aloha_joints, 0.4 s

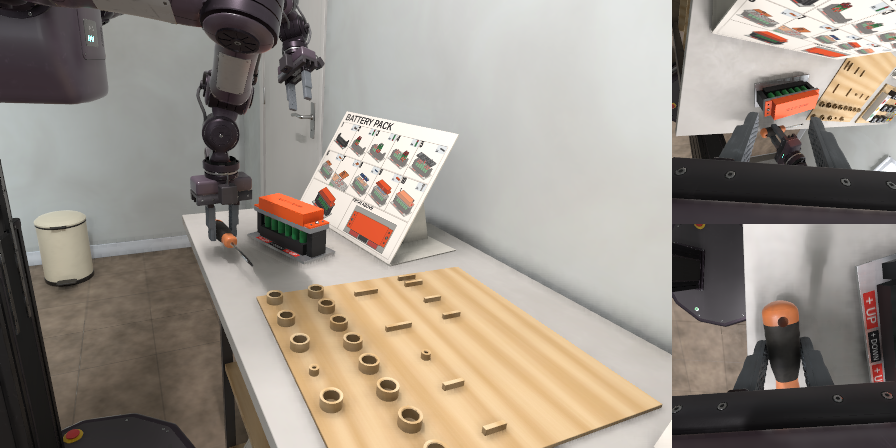R joints 84 14 -115 107 -63 -12 72, 335 -5 50, -2 5 -100, 95 31 0, 33. L joints 115 57 -119 82 -66 46 -31, 543 273 295, 0 -58 -82, 46 -73 51, 52. Torso joints 840. Base. Camera 325 -893 389, 26 91 -34, 97 -26 5
[2.015, 0.988, -2.079, 1.427, -1.155, 0.804, -0.534, 0.47, 1.466, 0.250, -2.011, 1.866, -1.094, -0.216, 1.263, 0.30, 0.840, 0.000, 0.000, 0.000]

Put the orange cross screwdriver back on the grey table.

[2.014, 0.987, -2.079, 1.425, -1.154, 0.804, -0.535, 0.47, 1.415, 0.235, -2.043, 1.812, -1.050, -0.253, 1.222, 0.00, 0.840, 0.000, 0.000, 0.000]
